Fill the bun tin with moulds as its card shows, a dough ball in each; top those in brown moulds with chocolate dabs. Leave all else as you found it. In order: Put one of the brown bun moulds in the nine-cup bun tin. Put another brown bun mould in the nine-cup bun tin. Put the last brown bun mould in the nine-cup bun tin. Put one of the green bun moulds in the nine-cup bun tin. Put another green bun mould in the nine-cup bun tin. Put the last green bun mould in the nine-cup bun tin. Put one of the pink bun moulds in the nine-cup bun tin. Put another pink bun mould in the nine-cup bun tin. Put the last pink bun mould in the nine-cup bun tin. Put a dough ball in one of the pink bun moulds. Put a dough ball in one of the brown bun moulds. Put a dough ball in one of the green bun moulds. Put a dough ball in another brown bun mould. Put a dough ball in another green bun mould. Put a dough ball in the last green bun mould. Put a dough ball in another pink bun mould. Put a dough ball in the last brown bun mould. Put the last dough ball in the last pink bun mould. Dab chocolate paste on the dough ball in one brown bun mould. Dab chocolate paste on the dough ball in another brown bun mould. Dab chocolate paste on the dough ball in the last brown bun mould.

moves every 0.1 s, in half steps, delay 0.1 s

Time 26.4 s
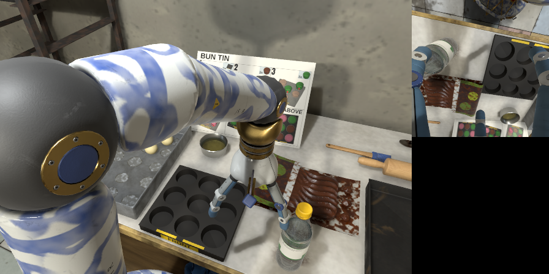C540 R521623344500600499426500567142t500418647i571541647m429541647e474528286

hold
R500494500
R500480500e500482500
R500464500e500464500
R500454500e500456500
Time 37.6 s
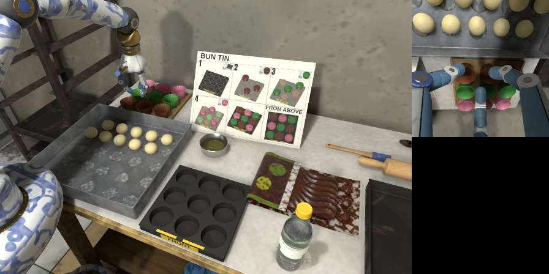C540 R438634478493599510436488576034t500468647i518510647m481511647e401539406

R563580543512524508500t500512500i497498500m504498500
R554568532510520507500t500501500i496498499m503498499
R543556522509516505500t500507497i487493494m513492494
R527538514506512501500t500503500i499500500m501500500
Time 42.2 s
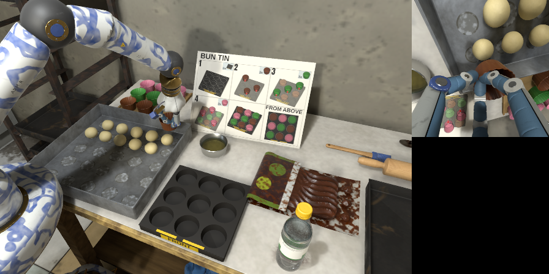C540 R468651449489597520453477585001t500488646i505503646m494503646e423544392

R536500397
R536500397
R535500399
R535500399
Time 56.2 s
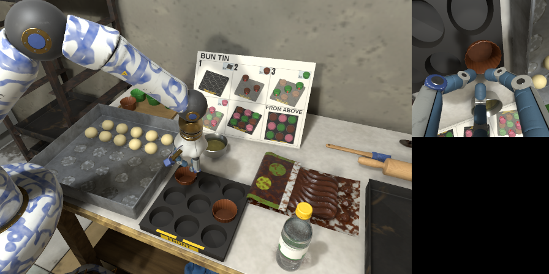C540 R483654405491597521461478589015t500484646i514508647m486508647e431540370

R440498588
R439500590
R440500588
R438500587
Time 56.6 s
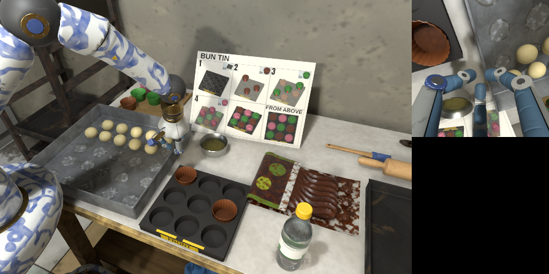C540 R469654425491597520461478589015t500484646i514508647m486508647e425537379

R440498588
R440498588
R440500588e466506550
R440500588
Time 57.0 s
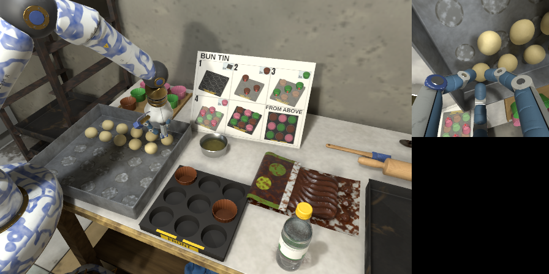C540 R456653444491598520461478590015t500484646i514508647m486508647e419537389

R439500590
R437500589
R437500589
R440500588
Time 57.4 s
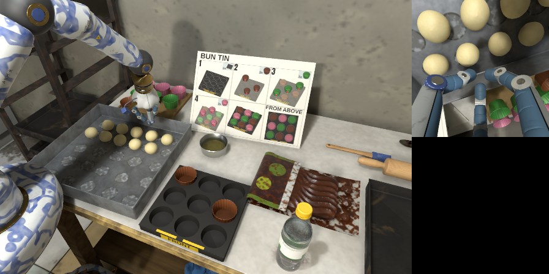C540 R443654464491598520461478590015t500484646i514508647m486508647e411540400

R439500590
R437498589
R438498587
R441500585
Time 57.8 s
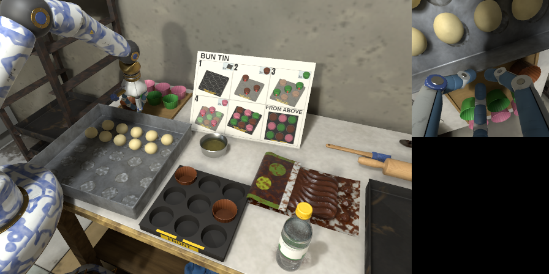C540 R429654483491598520461478590015t500484646i514508647m486508647e404545410

R443500581
R454500564
R468500545
R484500523
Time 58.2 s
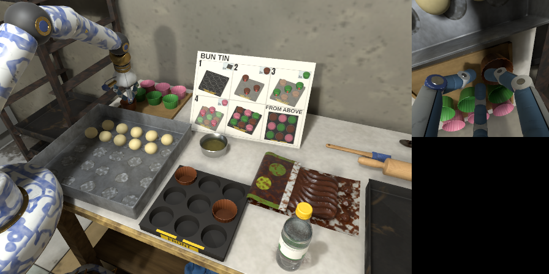C540 R418654499491598520461478590015t500484646i514508647m486508647e397553419

hold
hold
hold
R499524506502500501500
